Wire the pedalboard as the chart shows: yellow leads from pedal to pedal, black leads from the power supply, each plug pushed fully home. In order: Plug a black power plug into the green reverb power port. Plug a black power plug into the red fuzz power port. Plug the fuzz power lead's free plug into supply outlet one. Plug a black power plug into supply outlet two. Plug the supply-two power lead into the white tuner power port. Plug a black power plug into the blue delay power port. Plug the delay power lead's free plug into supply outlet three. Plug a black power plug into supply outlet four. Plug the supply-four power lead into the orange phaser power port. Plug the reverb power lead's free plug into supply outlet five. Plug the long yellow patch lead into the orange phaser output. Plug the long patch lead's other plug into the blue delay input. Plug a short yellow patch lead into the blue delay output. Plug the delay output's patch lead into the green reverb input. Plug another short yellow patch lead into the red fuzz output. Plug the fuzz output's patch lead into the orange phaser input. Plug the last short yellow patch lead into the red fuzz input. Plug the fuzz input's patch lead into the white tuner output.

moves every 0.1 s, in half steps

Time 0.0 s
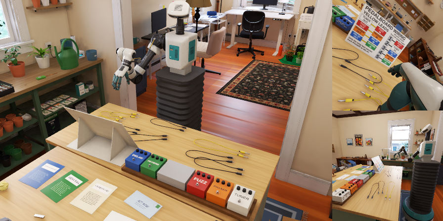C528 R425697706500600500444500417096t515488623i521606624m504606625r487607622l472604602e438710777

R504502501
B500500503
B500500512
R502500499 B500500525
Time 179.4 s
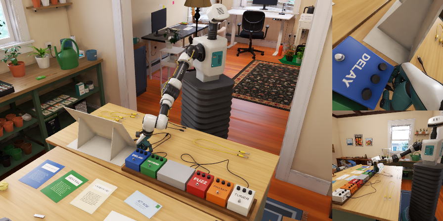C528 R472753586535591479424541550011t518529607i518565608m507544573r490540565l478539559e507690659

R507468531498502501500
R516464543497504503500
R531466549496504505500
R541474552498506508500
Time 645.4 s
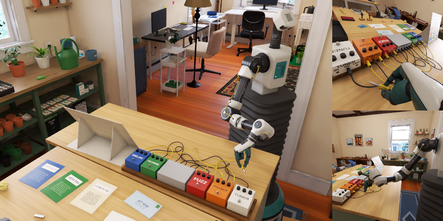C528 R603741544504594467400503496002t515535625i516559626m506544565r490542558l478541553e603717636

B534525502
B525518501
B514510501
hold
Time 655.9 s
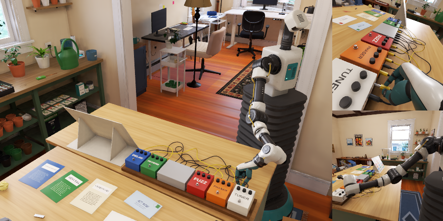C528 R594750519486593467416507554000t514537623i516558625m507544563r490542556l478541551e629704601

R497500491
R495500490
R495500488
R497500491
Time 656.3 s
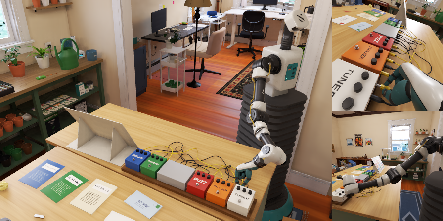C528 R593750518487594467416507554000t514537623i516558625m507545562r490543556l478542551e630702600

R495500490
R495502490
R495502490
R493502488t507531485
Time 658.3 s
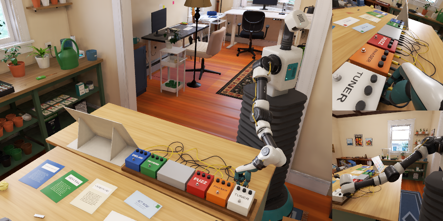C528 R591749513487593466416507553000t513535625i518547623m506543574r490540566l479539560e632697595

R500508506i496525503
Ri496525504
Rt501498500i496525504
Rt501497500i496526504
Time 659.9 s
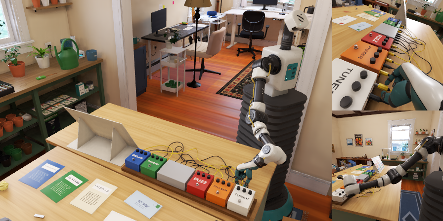C528 R594750519486593467416507554007t515531624i515563626m506543574r490540566l479539560e629704602

R501500502
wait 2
Rt500504500i501494500
R500502500
R499502498t500504500i501494500
Rt500501500i500497499
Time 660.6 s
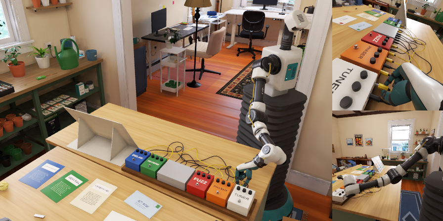C528 R594750518486593467416507554003t515533624i516560626m506543574r490540566l479539560e629704601

Rt501511496i502486495m500500498r500500499l500500498
Rt503523491i504475489m500500497r500500497l500500497
Rt504530486i506469484
Rt504529487m500500497r500500497l501500497
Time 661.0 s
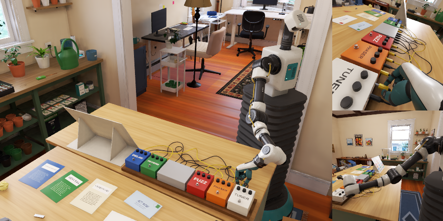C528 R594750518486593467416507554000t515535624i517558626m506543572r490540563l479539557e629703601

Ri505469484m500500497r500500497
R500500500t504530486i506468483m500500497l501501498
R499500498m500500497r500500497l500500498
R499500496
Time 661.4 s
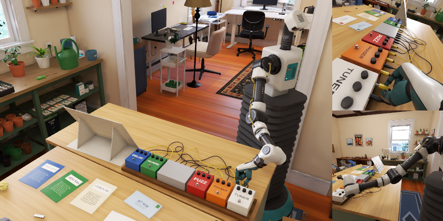C528 R594750518487593467416507554000t514536624i516558626m506543569r490540560l479540555e630703601

R497500495t506531485i507467482m500500497r500501497l500500498
R496500493
Rm500500497r500501498l500501498
R497498491
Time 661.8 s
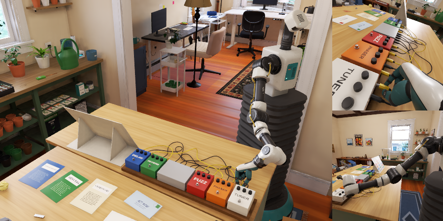C528 R593750518487594467416507554000t514536623i516558626m506544566r490541558l479540553e630702600

R495500490m500501498r500501498l500501499
R493500488
R493500488
R495500488m500501499r499501499l500501499
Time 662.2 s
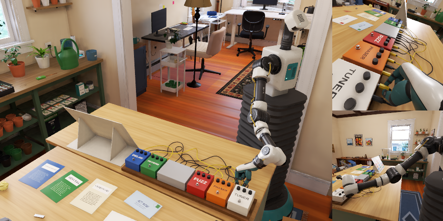C528 R593750517487594467416507554000t514536623i516558626m506545564r490542556l479541551e631701599

R495500488
R495500488
R495500488
hold
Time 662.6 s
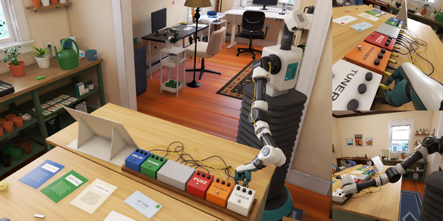C528 R592750516487594467416507554001t514536623i516558626m506546563r490543556l478542551e631700597

R497500489
R497500491
R497500491
hold
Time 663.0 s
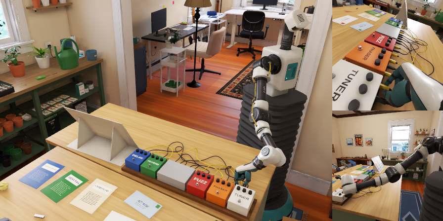C528 R592750515487594467416507554001t513536623i516558626m506546563r490543556l478542551e632699597

R497500491t508530486i507467483r500501500
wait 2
R498500493t508523491i505473488m500500499
R497500497t508517494i504480492
R498500499t507512496i503484494
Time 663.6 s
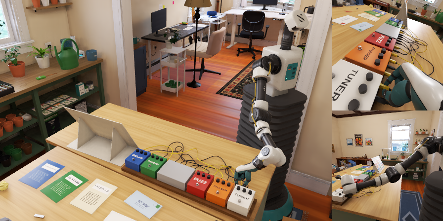C528 R592750515487594467416507554001t514536624i517558626m506546563r490543556l478542551e632699597

R500500500t506510497i501487495
R499500502t505508498i499488496
R501500504t505506499i501491497
R504500507t504506499i501492498m500499501r500500501l500500501
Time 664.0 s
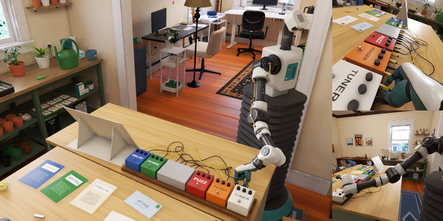C528 R592750516487593467416507553003t516534624i516558626m506545562r490543556l478542551e631701598

Rt503506499i501494498m500499502r500499501
R506500508t502505498m500499503r500499502l501499502
Rm500500503r500499502l501499502
R506500508t500504499i500495499m500500503r500499502l501499502
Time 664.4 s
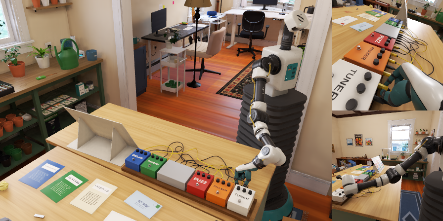C528 R592750516486593467416507554003t518533624i516558626m506544565r490542558l479541553e630702599

R504500507r500499502
R504500507m500500502l500500501
Rr500500501l500500501
Rt498504499i501495498r500500501
Rm500499501l501500501
Rr500500501
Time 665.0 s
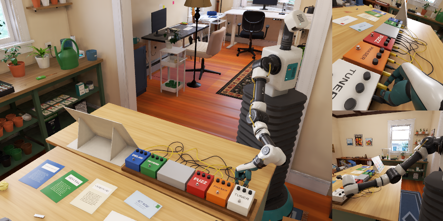C528 R593750517486593467416507554003t517533625i516558626m506544568r490541560l478540554e630702600

Rt499502499i500498499
Rt501500500i500500501m500501499r500500499l499500500
Rt500498500i499502500r500500499
Rt500496500i499504500
Rt499494500i499506499m500500502r500500501l501500501
Rt499498500r500500502l501500502
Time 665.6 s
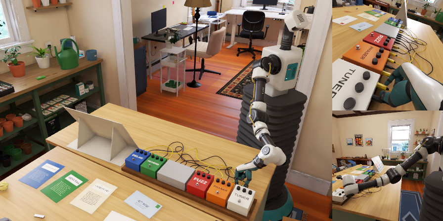C528 R593750517486593467416507554009t517530625i515562626m506545568r490541560l478540555e630702600

Rt498500500i500502500m500500502r500500503
R501500502m500500502r500500503l500500502
R503496505i500499500m500500502
R505490510m500500502r500500502l500500502
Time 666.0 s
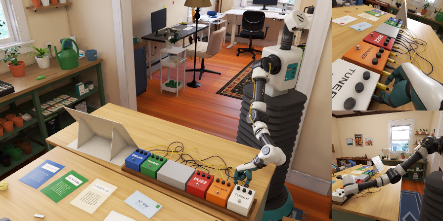C528 R593750517487593467416507554010t516530625i515565626m507544571r490541564l478540557e630703600

R507478517m500500502
R511466526r500499502l500499502
R514456536m500500502
R518452539
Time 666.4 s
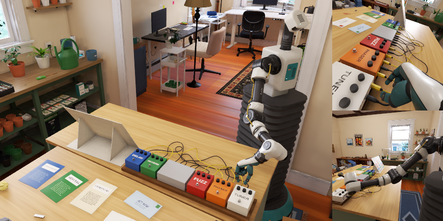C528 R595744521486593466416507553010t515530625i515564626m507544573r490540566l478539559e626706604

R517460534m500499501
R513470525
R508484515
hold
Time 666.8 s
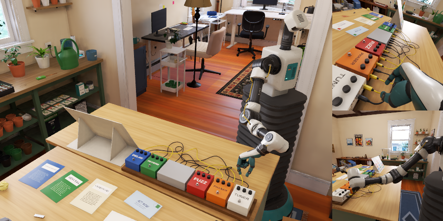C528 R598738526486593466416507553009t515530625i515564626m507543574r490540566l478539560e622707608

hold
hold
hold
R505496506500496500500t500495500i500505500
